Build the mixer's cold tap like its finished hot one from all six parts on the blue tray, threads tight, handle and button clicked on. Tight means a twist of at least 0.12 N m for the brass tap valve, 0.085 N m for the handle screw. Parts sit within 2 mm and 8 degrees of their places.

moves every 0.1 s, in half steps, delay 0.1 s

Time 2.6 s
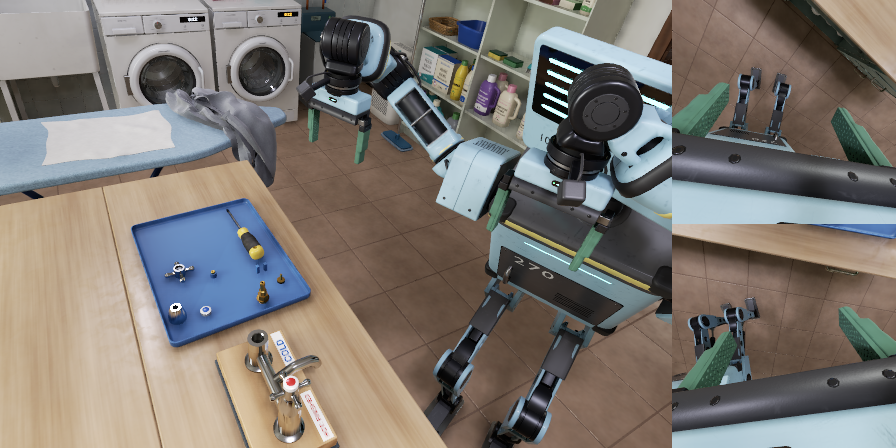C540 R509615443500600500422500563110e540595505 L578601360500600500422500563110e643583340

hold
R500496500 L500496500
R502486501e502488501 L502486501e501486503
R502474501e501474503 L501474503e504472505
R501464503e503462504 L502462501e505460507
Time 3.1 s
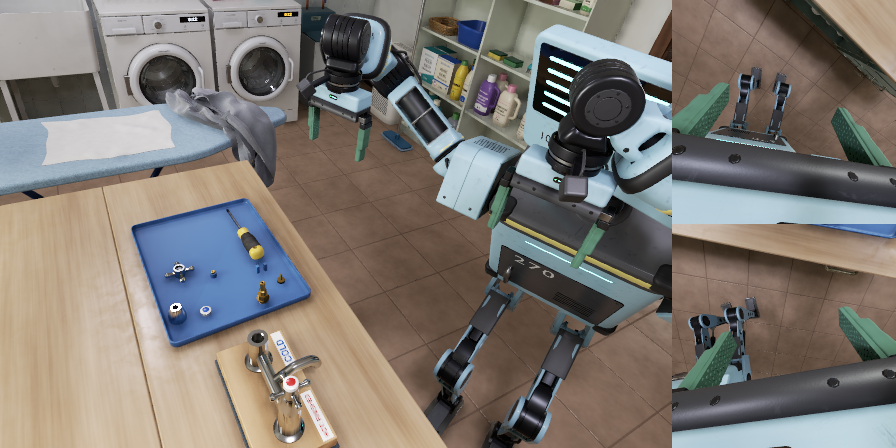C540 R509612443500600500422500563110e540592505 L578598360500600500422500563110e643580341

R499454502e504454500 L502454501e502456513
R500444500499500502500e508448498 L500444500499500502500e501454519
R501448498e508452498 L500448500e502456517
R500456500e504456500 L500456500e501460514
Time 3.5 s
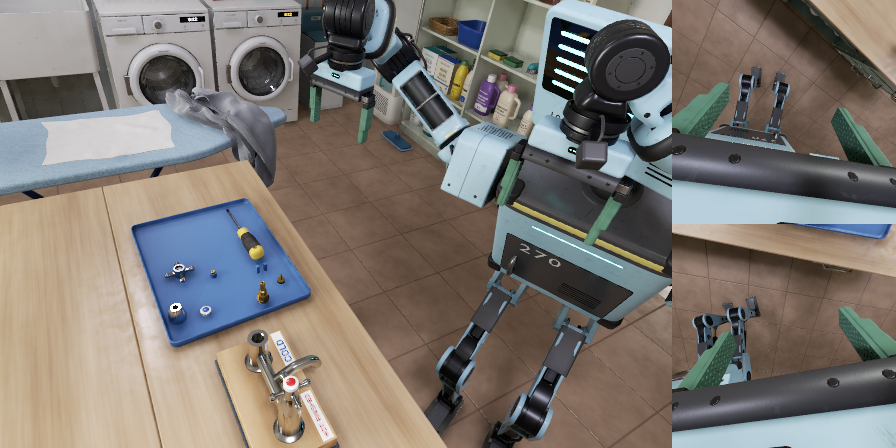C540 R509601443499600499422499563110e541581504 L578587360499600499422499562110e644570344

R500464500e502460501 L500464500e501462510
R500464500e504460502 L499464502e502462508
R500460500e504458502 L500460500e501460510
R502456501e504456502 L502456501e500458512
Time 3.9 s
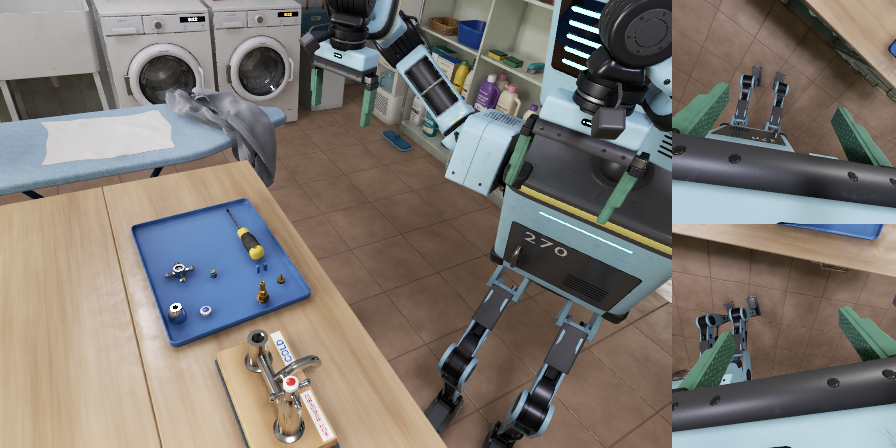C540 R509593443499600499422499563110e542572504 L578579360499600499422499563110e645562346

R502460501e504456502 L502458501e502458508
R500460500e504456502 L500460500e502460508
R500460500e504456502 L500460500e501460510
R500460500e505456503 L500460500e501460510
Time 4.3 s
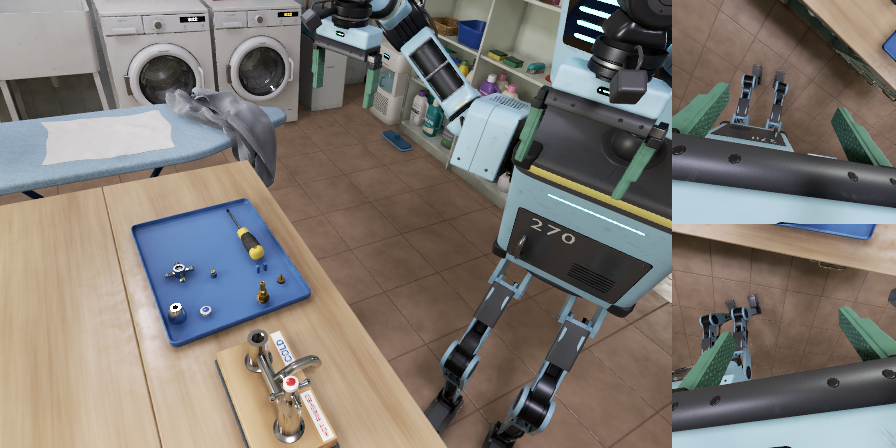C540 R510584443499600499422500563110e543563505 L579569361499600499422499562110e645553349

R500460500e505454503 L500462500e501460510
R500458500e505452503 L500460500e503458511
R500460500e504452505 L500462500e501460510
R498466499e503454504 L498466499e502462508
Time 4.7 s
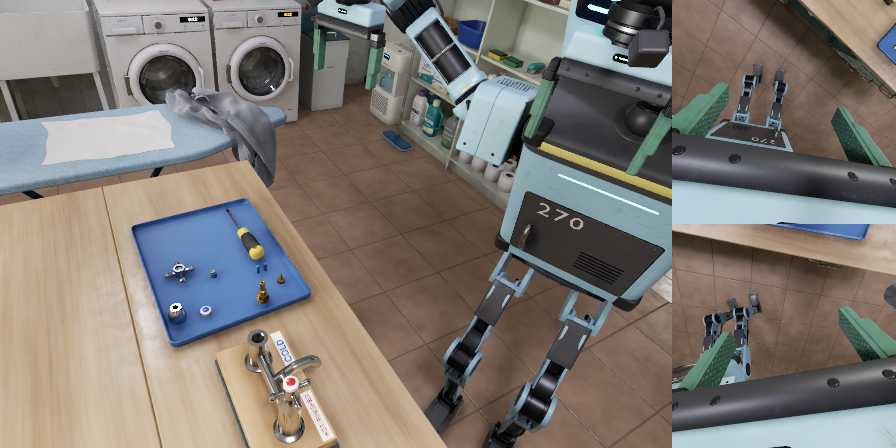C540 R510575443499600499422500563110e544552505 L579561361499600499422499562110e645544351

R496478498e502458505 L496478498e503466504
R497490496501500498500e499472502 L496492495501500498500e500480500
R497500496
L497504496
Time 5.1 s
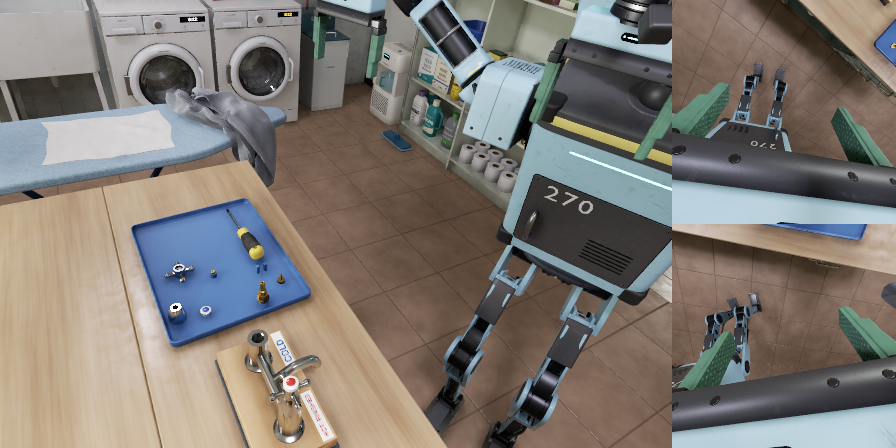C540 R509572443500600500422500563110e544546505 L578558360500600500422500563110e646540351

L500498500
hold
hold
B501499499
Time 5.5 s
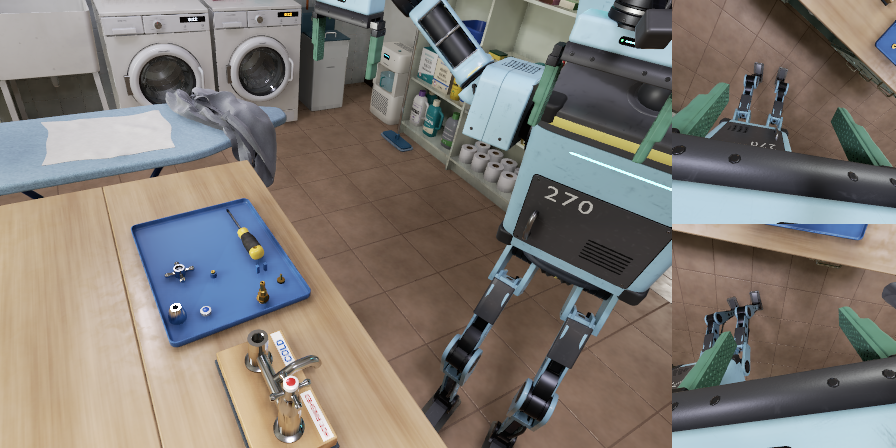C540 R509572443500600500422500563110e544547505 L578558360500600500422500563110e645540351

B505495495
B511489490
B517483484
B522477478
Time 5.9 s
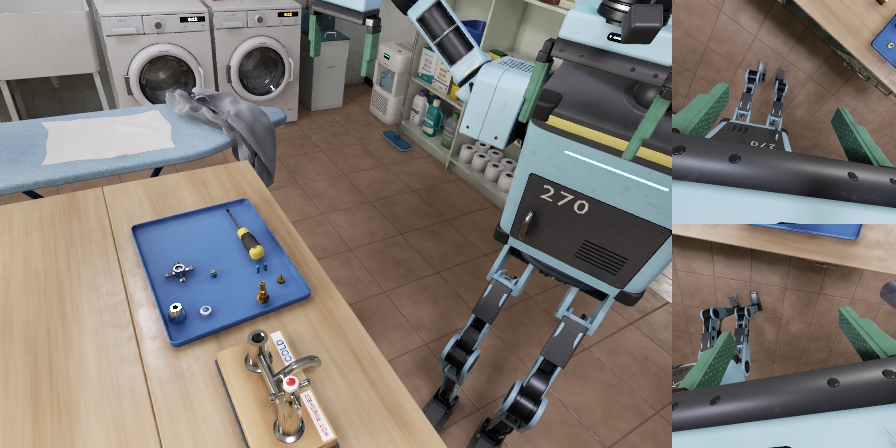C540 R504572446499600500424500565110e540546508 L571558361499600500424499565110e638540351

B526472473
B530468470
B532465468
B534464466
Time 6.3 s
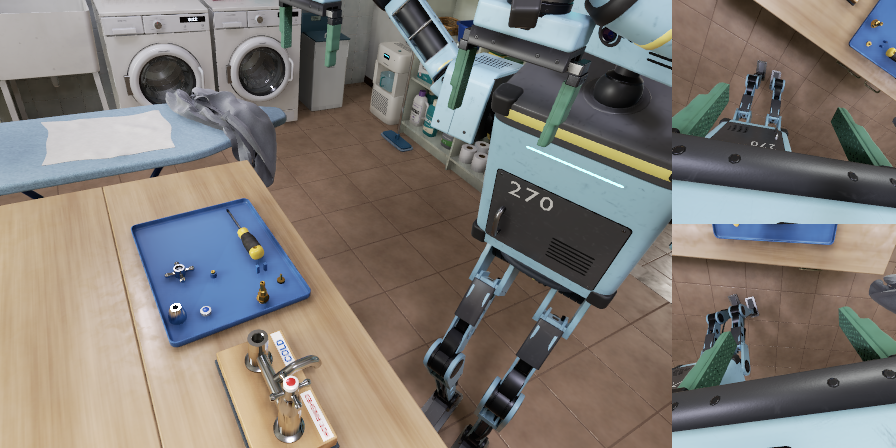C540 R487572458500600500430500571110e529547516 L546558368499600500430500571110e612540352

R497502501 B534463466
B534464466
B532465468
B530468470
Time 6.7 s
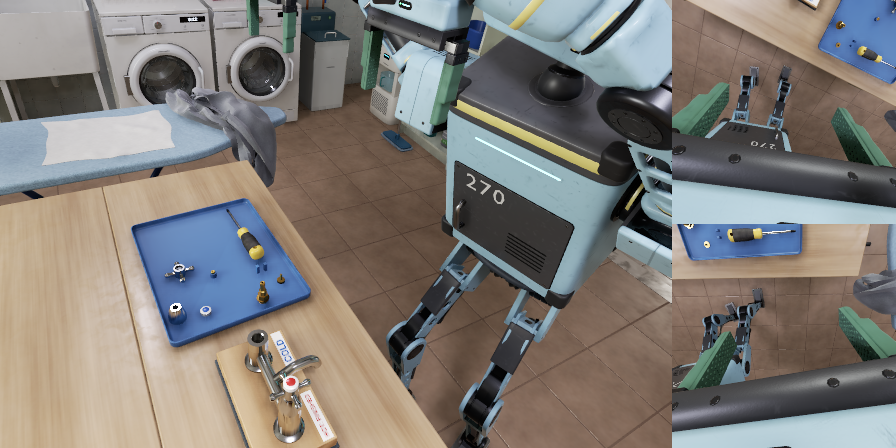C540 R469572474500600500437500578110e516547528 L518558378500600500437500578110e583540355

B527472473
B522477478
B517482483
B512488488
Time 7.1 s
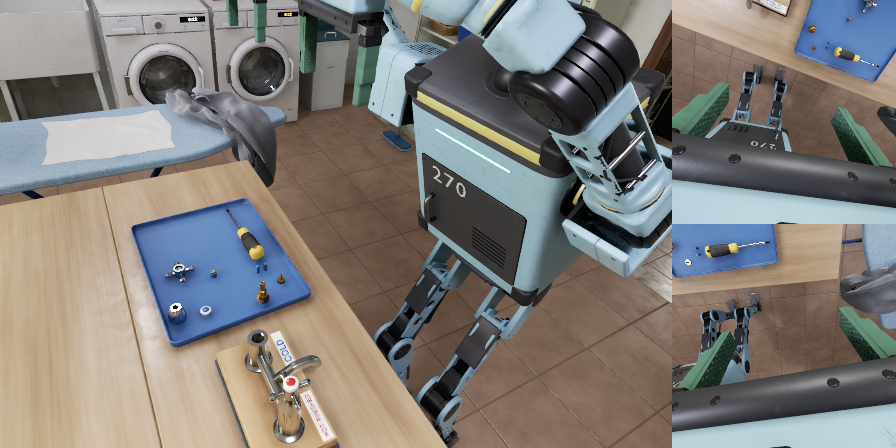C540 R457573486500600500443500582110e508547536 L500558387500600500443500582110e563540360

B506494494
hold
hold
hold
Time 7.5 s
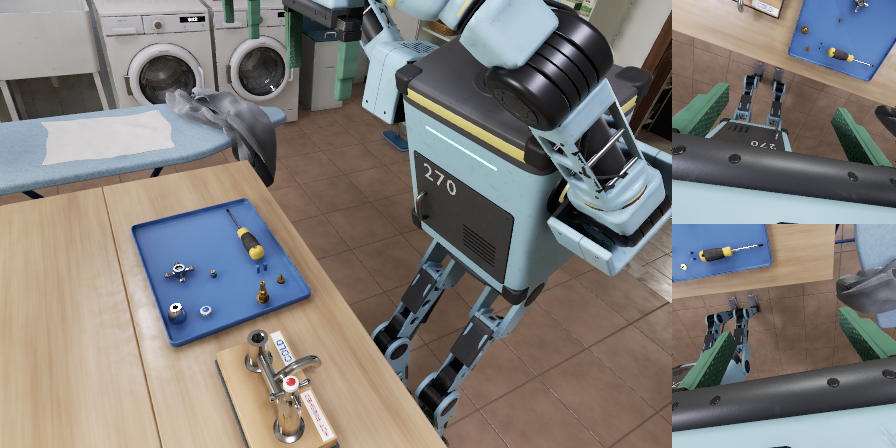C540 R456572487500600500444500583110e507547537 L498558388500600500444500583110e560540360

hold
hold
hold
R502500501
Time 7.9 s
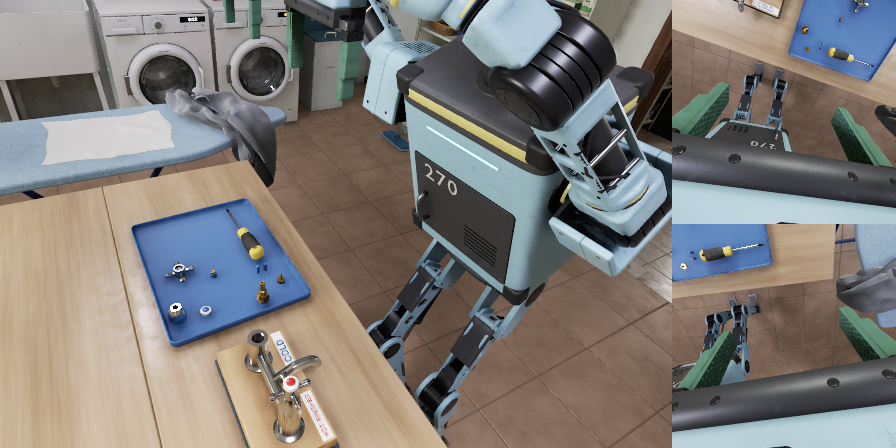C540 R456572487500600500444500583110e508547537 L498558388500600500444500583110e560540360

R503502506
R502508513498502499500
R502512517e506512515
R502516522496502498500e508514518
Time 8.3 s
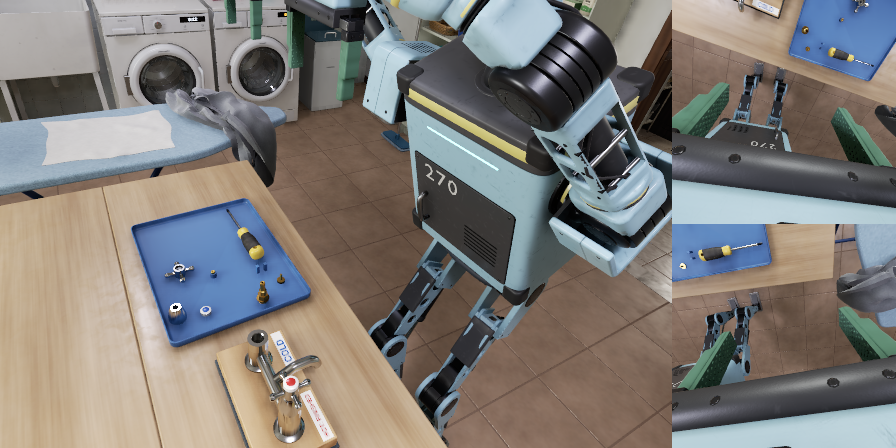C540 R456574490500600499444501583110e508548539 L498558388500600500444500583110e560540360

R505520523495502497500e508520523
R508526527495500497500e509528525
R508530527496500495500e508532527
R508536527496500495500e505538528
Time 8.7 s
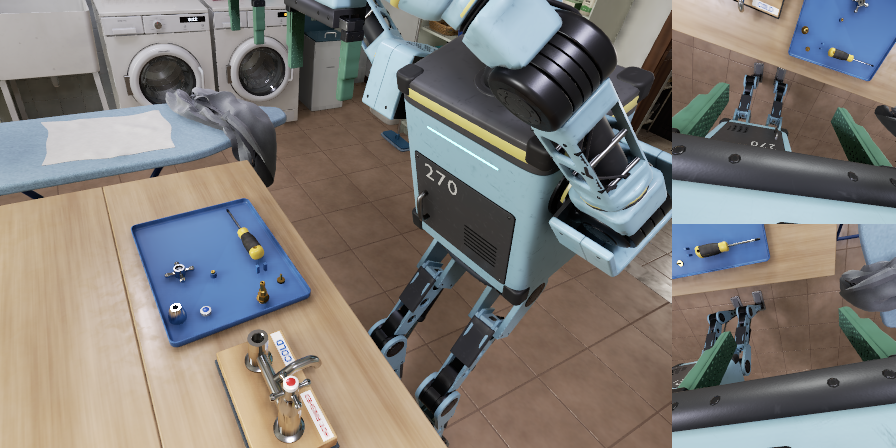C540 R458578494502600496445504583110e510552543 L498558388500600500444500583110e560540360

R508540523493498496500e505542528
R511546517494496494500e503548527
R511546513492494493500e500550525
R511548506492492493500
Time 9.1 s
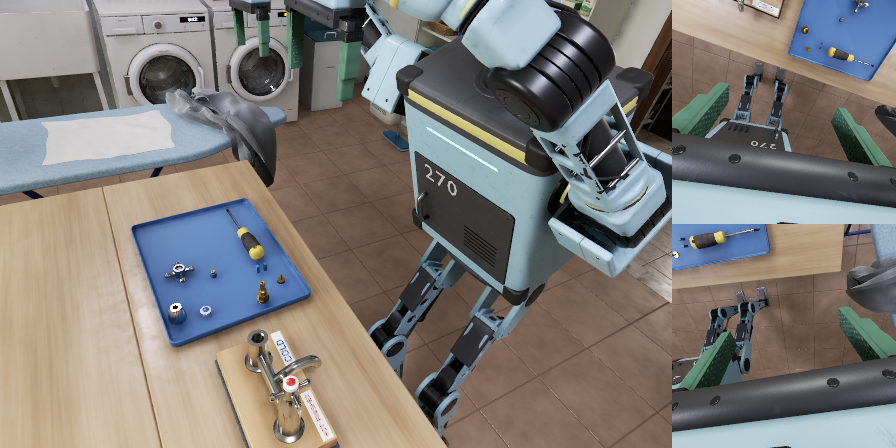C540 R460588499506599490443512581110e510564551 L498558388500600500444500583110e560540360

R513554498492490493500
R513554489492488493500e488558514
R514552478493484496500e482558508
R515550469493480496500e477558501
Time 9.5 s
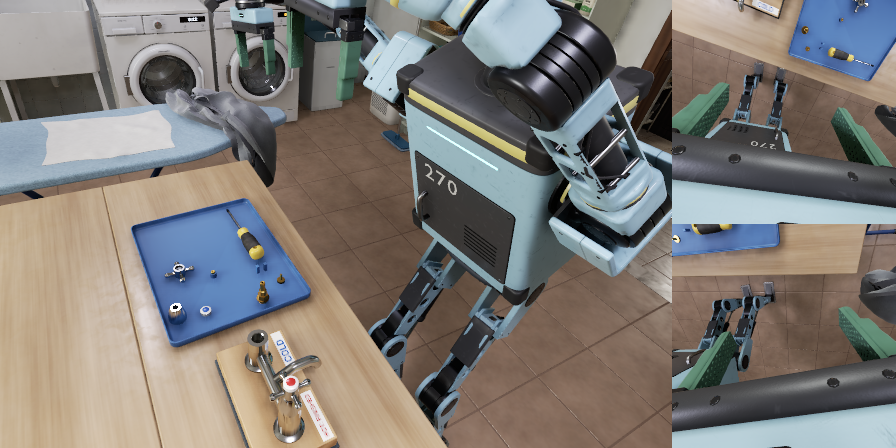C540 R463600497511598485436519575110e508577554 L498558388500600500444500583110e560540360

R514546462495478497500e472554494
R513544455495476497500e467552489
R516536450496474500500e465546485
R518532446496474503500e461540479
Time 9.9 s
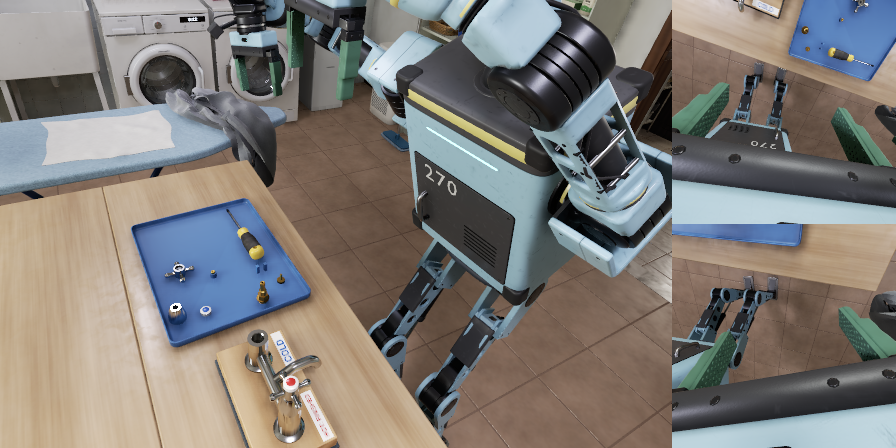C540 R466609488516597484425522562110e501587551 L498558388499600500444500583110e560540360

R517526443498472504500e460534473
R519520444500472504500e460526469
R519514444501472507500e460518469
R520514447502472508500e461510467
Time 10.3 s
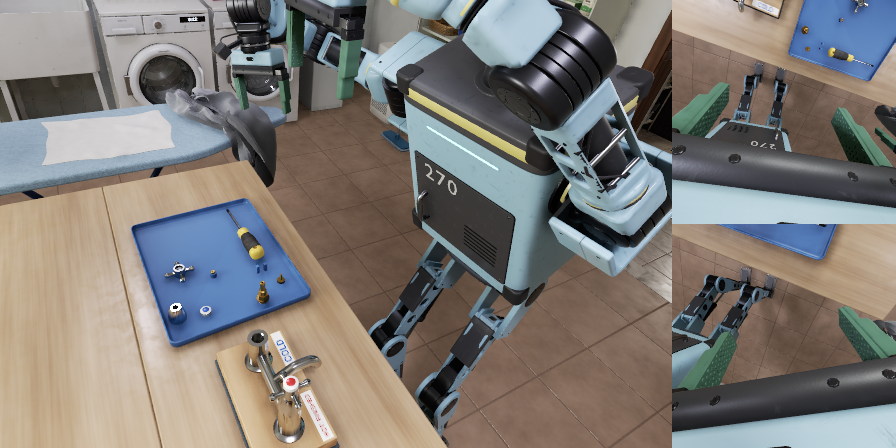C540 R469613477515598486414520547110e495593547 L498558388499600500444500583110e560540360

R521508450502472508500e465502467
R521504454504474509500e467498468
R519502460504476509500e470494468
R518502467506478510500e473492469
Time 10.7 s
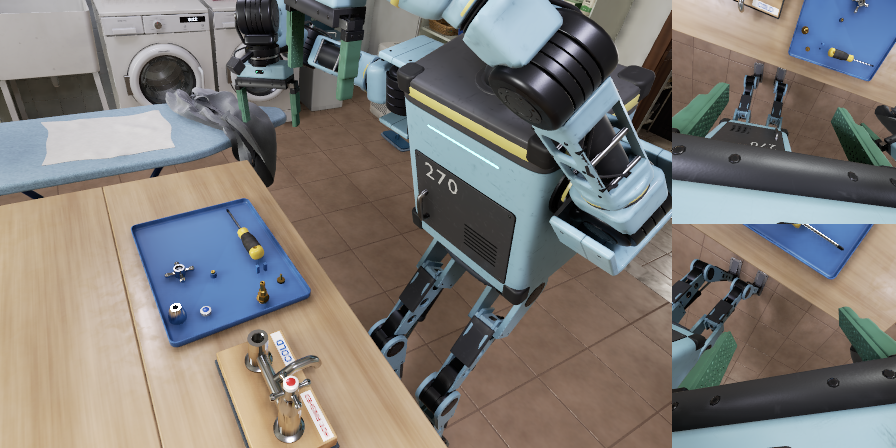C540 R474615466510599492404512527110e486593538 L498558388500600500444500583110e560540360

R516500470506480510500e477488471
R514498474504482509500e481486476
R512500477504484509500e484488480
R510498482505486507500e486490481
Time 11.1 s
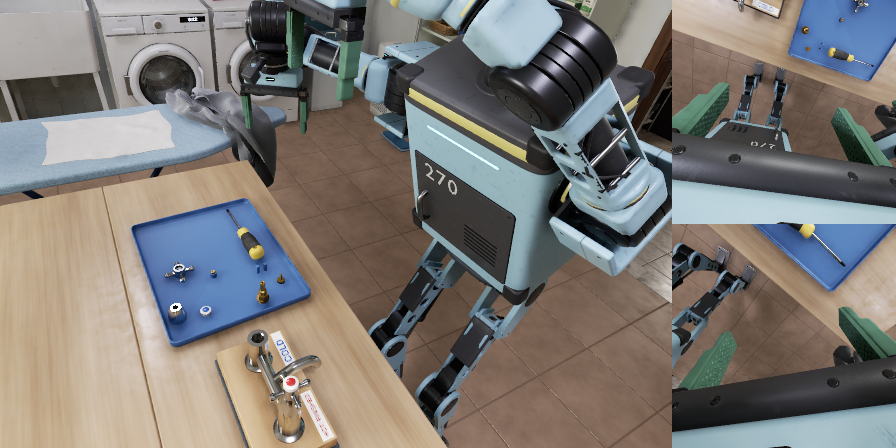C540 R477615460504600497401504514110e481591532 L498559388500600500444500583110e560540360

R509498487503490506500e490490485
R507500492503492504500e494492490
R503500495e495496493
R500496496501498503500
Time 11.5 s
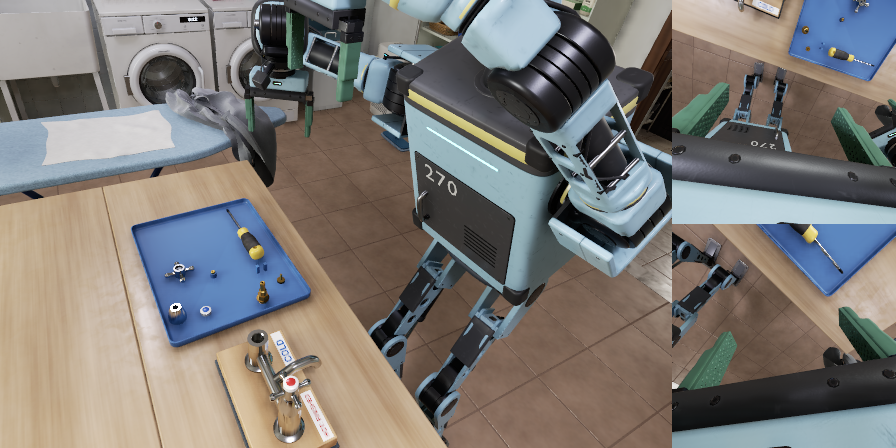C540 R479615458500600500400500508110e480589530 L498558388499600500444500583110e560540360

hold
hold
hold
R502516483500494500492 L514508483500496500497
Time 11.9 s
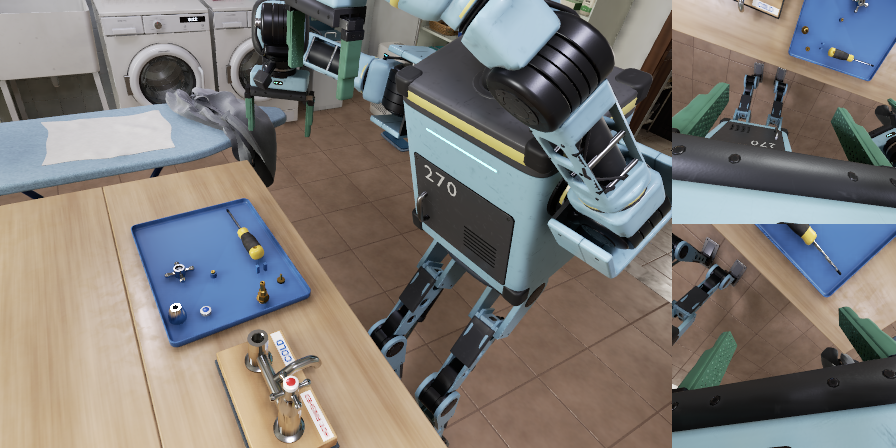C540 R479615458499600500400499507110e479589529 L498558388500600500444500583110e560540361

R505532462500488500476 L531516464500490500491
R507544438500484500500 L547524439500484500500
R508552422500480500476 L557528426500480500494e558500399
R509558416500478500500 L563534423500478500500e565504399
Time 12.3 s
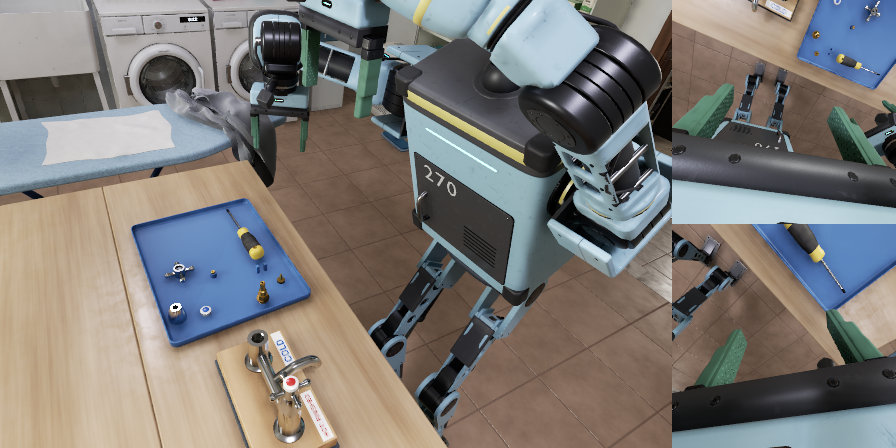C540 R480623446500600500400500496072e474591520 L507563377499600499435500576095e568540343

R507560417498476499482 L566536425501478498494e567510407
R506564419498476499500 L565538424501480498500e568520417
R506564419500476500480 L564532421500480500494e573520426
R508562422500476500500 L566528422500478500500e573522433
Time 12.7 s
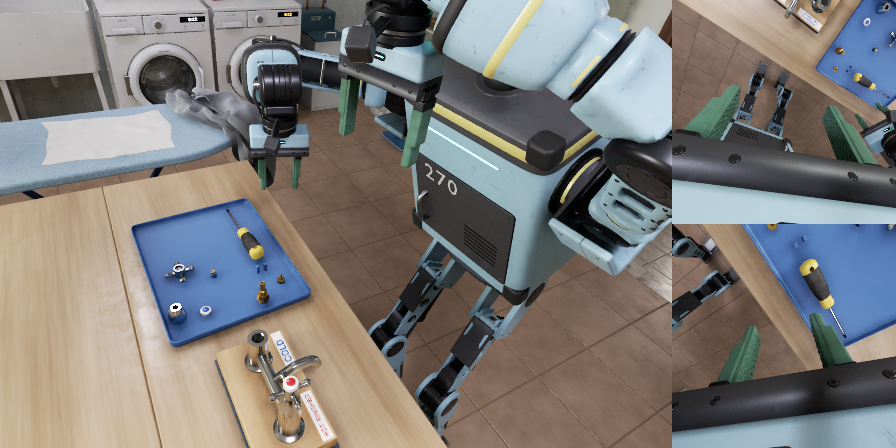C540 R482637429500600500402501478040e467596503 L521571361499600500424500565083e583544324

R511558426497476501480 L566524425500478500493e574522440
R512558436497476501500 L564528425501478498500e571526445
R509554446499476502500 L559528425501480498494e572528453
R505554453500484500500 L560530424501480498500e573532458
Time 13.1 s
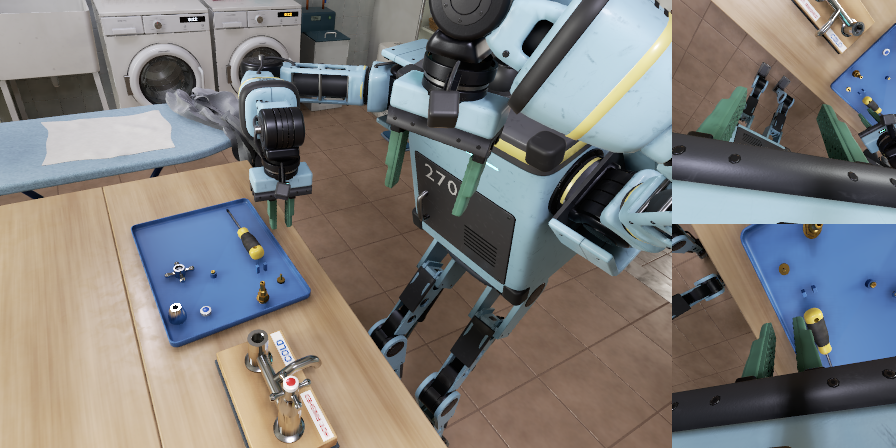C540 R484648416500600500407500463020e466600492 L533576346499600500415499553071e596548315

R504554459 L560536424499478497494e572538460
R501544469 L564532421498478499500e577538464
R502534480 L567532420500480500494e578540470
R504522493 L567534420500480500500e578546474
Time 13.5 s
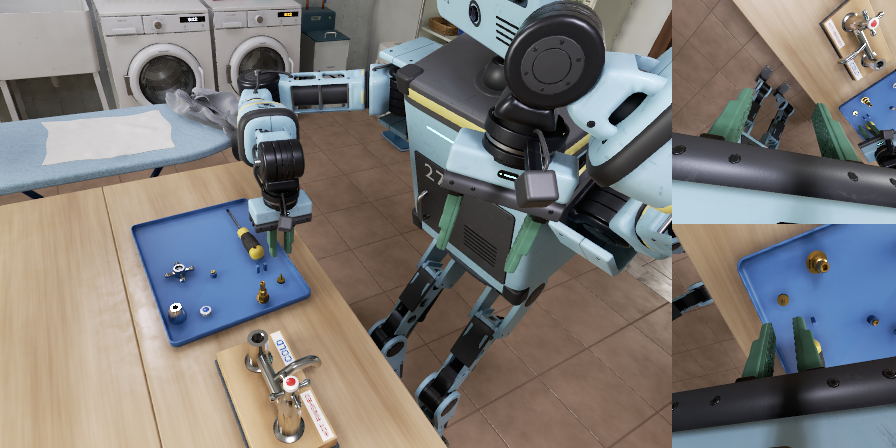C540 R485659408500600500409500459020e466607482 L548584327500600500407500538058e616558304

R501506498 L566530422500478500494e575544480
R500500500e502504501 L564530425498478499500e571544487
L561530431498480499500e564542492
L546528445499486497500e546536495
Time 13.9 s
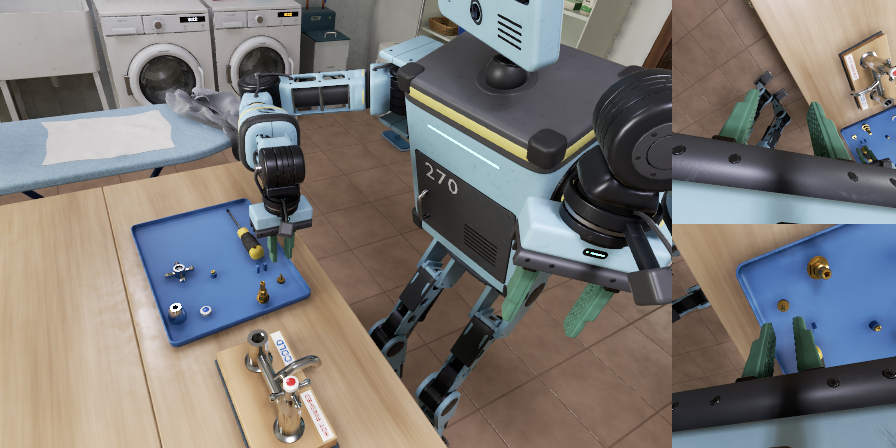C540 R485660407501600500409501459020e466608482 L562591311500600500403500523052e632567301

L530512462500490500500
L514506483
L505502496500498500503
hold
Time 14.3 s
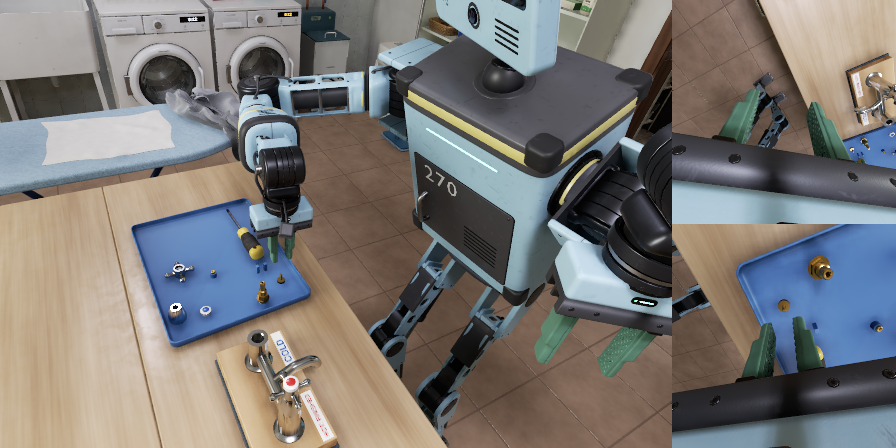C540 R485660407500600500409500459020e466608482 L566593306500600500402500518055e636570301

L498500499498500499495
hold
hold
hold
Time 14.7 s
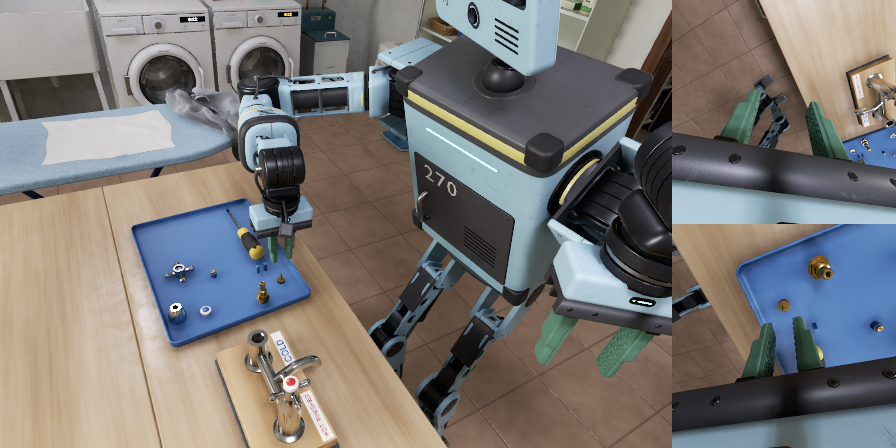C540 R485660407500600500409500459020e466608482 L566593306500600499402500518050e636570301

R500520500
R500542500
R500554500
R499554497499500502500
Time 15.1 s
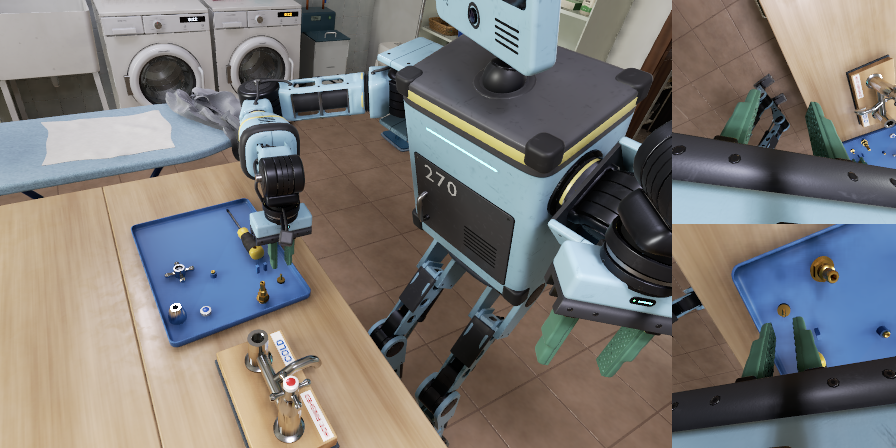C540 R485667407500600500409500459020e467612482 L566593306500600499402500518050e636570301

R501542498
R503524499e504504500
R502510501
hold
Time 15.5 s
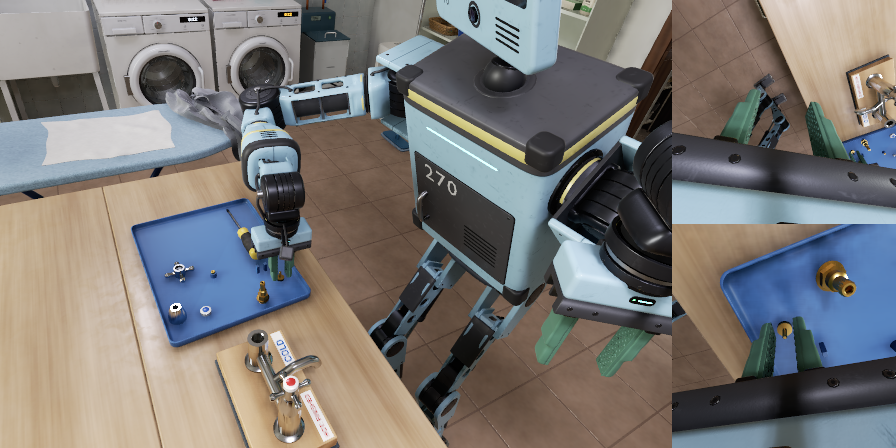C540 R485673407499600500409499459020e467614482 L566592306500600499402500518050e636569301

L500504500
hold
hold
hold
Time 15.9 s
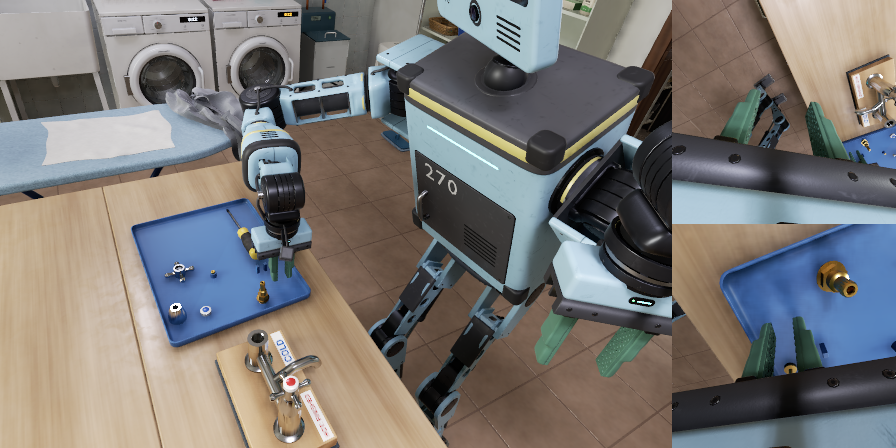C540 R485673407500600500409499459020e467614482 L566593306500600499402500518050e636570301

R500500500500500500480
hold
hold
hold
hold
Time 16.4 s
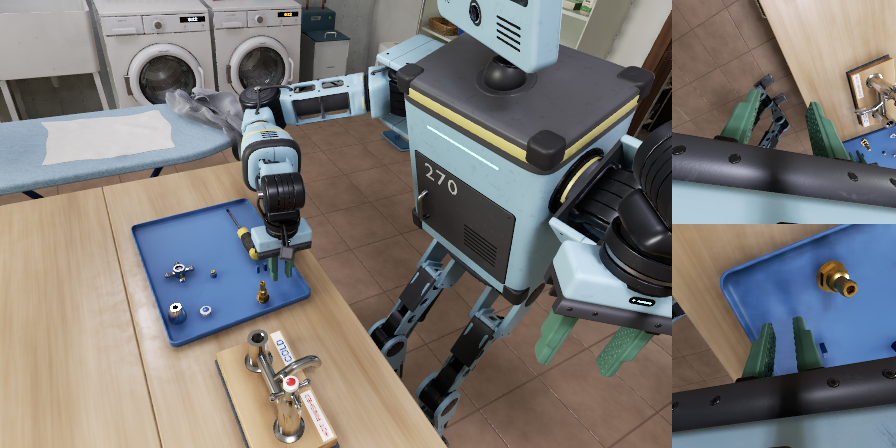C540 R485673407500600500409499459020e467614482 L566593306500600499402500518050e636570301

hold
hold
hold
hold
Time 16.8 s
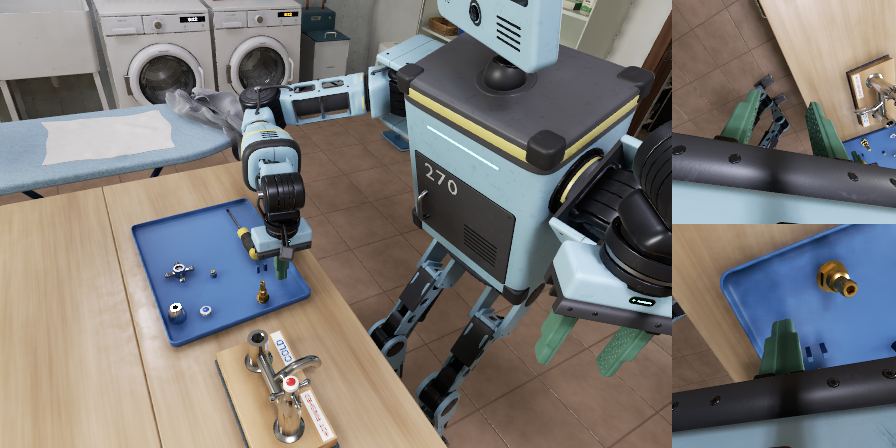C540 R485673407500600500409499459000e467614482 L566593306500600499402500518050e636570301

hold
R496490511500482500514
R492478523500462500510
R490470531500448500500
R491470534500438500503
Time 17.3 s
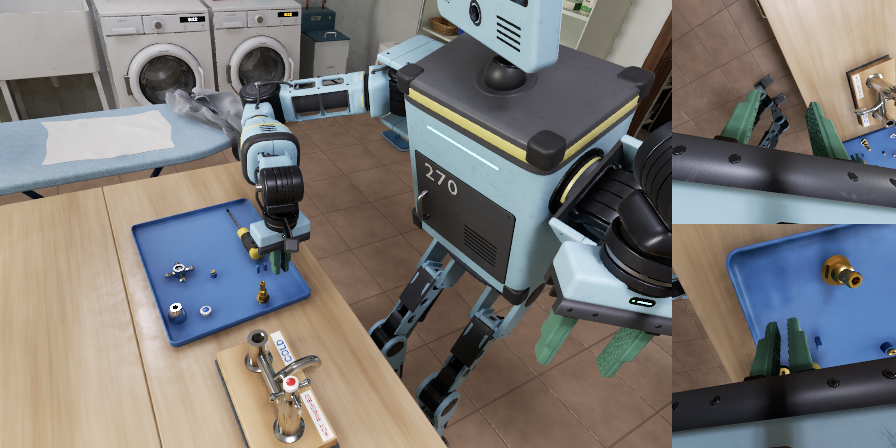C540 R484669411500600499421499439010e467611486 L566593306500600499402500518050e636570301

R491472534500434500500
R492472532500434500503
R493476530501432498500
R492478527501432498500
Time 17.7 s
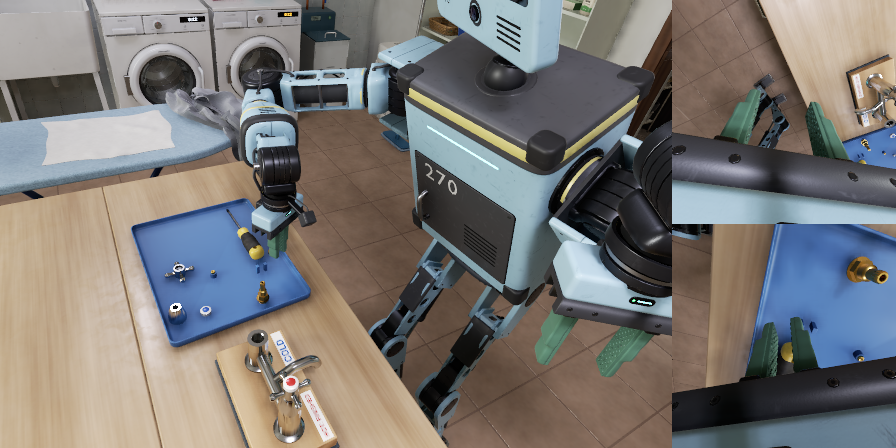C540 R482664418500600499460499408016e467607494 L566593306500600499402500518050e636570301

R490480526502432501500e500478525
R490482526500434500504e502478526
R490484526500442500500
R489488528500454500500
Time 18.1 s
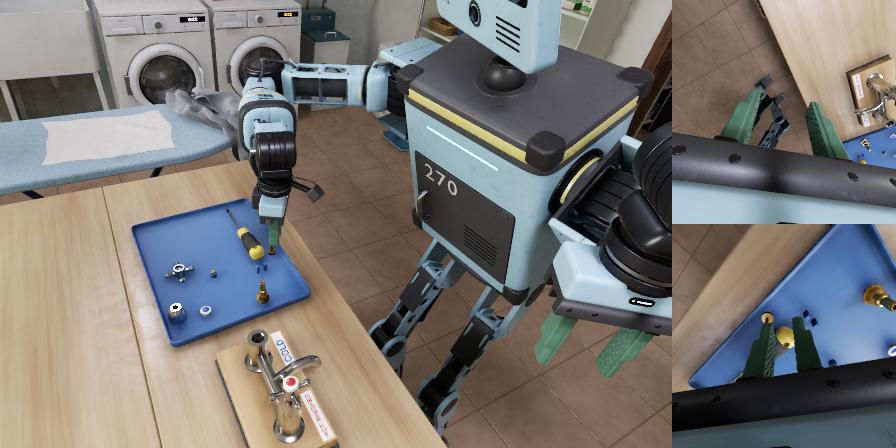C540 R480660424500600500506500400020e467603500 L566593306500600499402500518050e636570301

R488498530500472500500
R488506530
R492508518
hold
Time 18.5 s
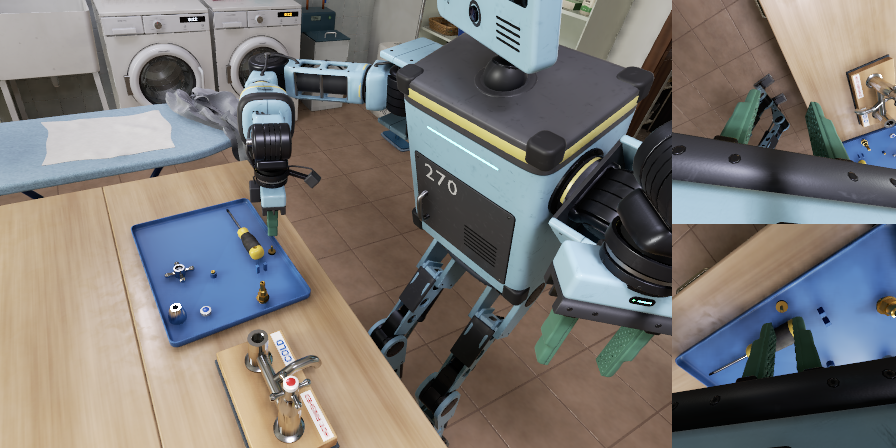C540 R478660429501600500518499402020e469603506 L566593306500600499402500518050e636570301

hold
hold
hold
R501518503
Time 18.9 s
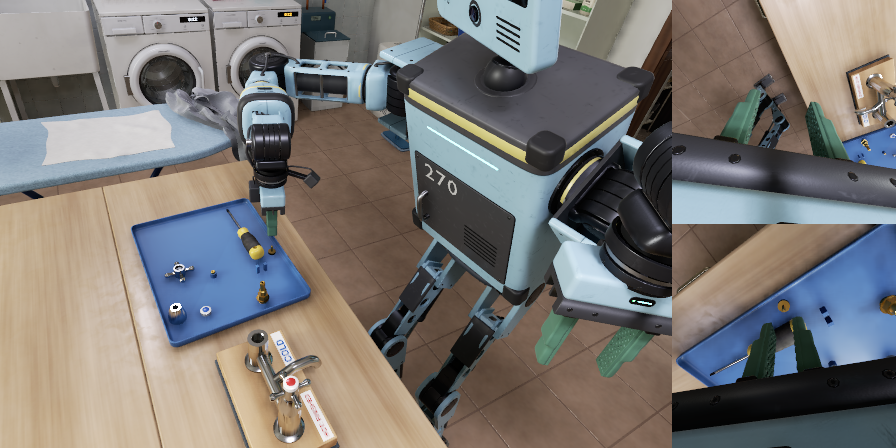C540 R478660429501600500518500402020e469603506 L566593306500600499402500518050e636570301

R501536503
R500548500
R498546499
R500538500
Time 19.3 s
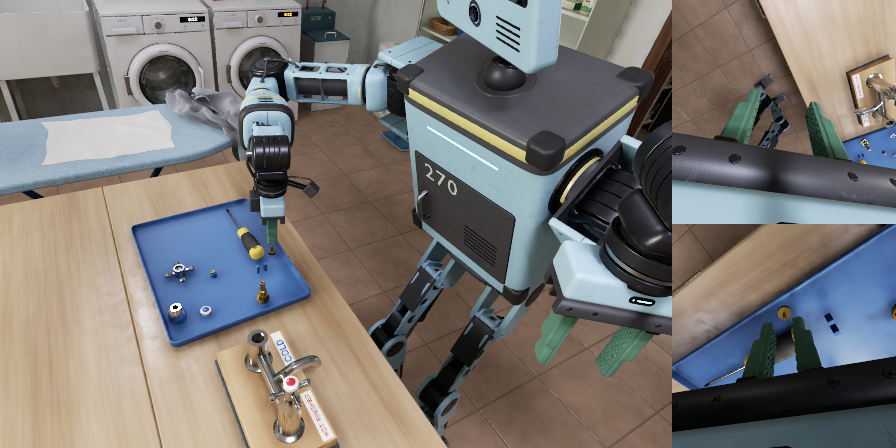C540 R477669430501600500518500402020e469607506 L566593306500600499402500518050e636570301

R500524500
hold
R500502500
hold
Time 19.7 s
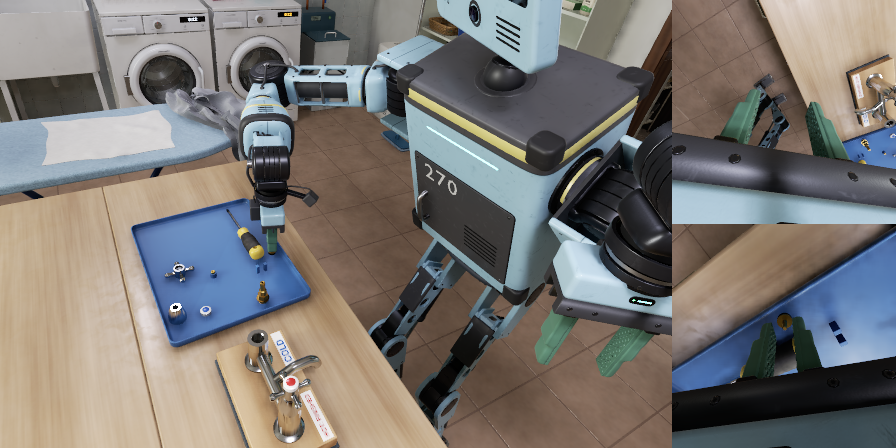C540 R477672430501600500518500402020e469608506 L566593306500600499402500518050e636570301

hold
R501504498
R501506498500500500480
hold
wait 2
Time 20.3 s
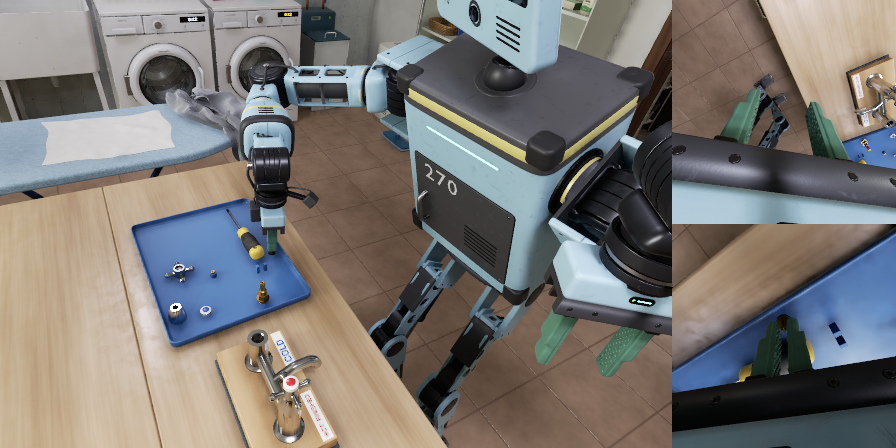C540 R478673429501600500518500402004e469609506 L566593306500600499402500518050e636570301

hold
hold
R498476495
R499448486
